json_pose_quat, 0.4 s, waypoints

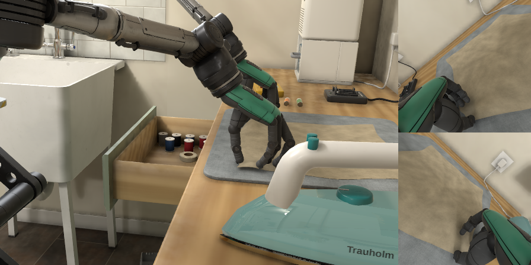R 608 19 195, 1 0 -100, 100 9 1, 40, tips 15 19 125, 20 65 126, 4 82 125, -12 53 122, -28 56 110. L 605 278 195, 2 0 -100, -100 -9 -2, 25, tips 15 -24 125, 21 -64 126, 4 -63 126, -12 -54 122, -28 -53 109. Camera 607 -720 471, -13 94 -31, 99 15 3
{"right": {"position": [0.608, 0.019, 0.195], "rotation": [0.004, 0.676, 0.737, 0.004], "gripper": 0.040, "thumb": [0.015, 0.019, 0.125], "index": [0.020, 0.065, 0.126], "middle": [0.004, 0.082, 0.125], "ring": [-0.012, 0.053, 0.122], "little": [-0.028, 0.056, 0.110]}, "left": {"position": [0.605, 0.278, 0.195], "rotation": [0.006, -0.737, 0.676, -0.006], "gripper": 0.025, "thumb": [0.015, -0.024, 0.125], "index": [0.021, -0.064, 0.126], "middle": [0.004, -0.063, 0.126], "ring": [-0.012, -0.054, 0.122], "little": [-0.028, -0.053, 0.109]}}

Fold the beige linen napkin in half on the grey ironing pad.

{"right": {"position": [0.614, 0.019, 0.186], "rotation": [0.004, 0.676, 0.737, 0.001], "gripper": 0.022, "thumb": [0.015, 0.028, 0.124], "index": [0.021, 0.065, 0.126], "middle": [0.004, 0.083, 0.125], "ring": [-0.012, 0.047, 0.122], "little": [-0.028, 0.049, 0.110]}, "left": {"position": [0.608, 0.279, 0.186], "rotation": [0.003, -0.737, 0.676, -0.001], "gripper": 0.007, "thumb": [0.015, -0.035, 0.125], "index": [0.021, -0.061, 0.125], "middle": [0.004, -0.053, 0.125], "ring": [-0.012, -0.048, 0.122], "little": [-0.028, -0.050, 0.109]}}
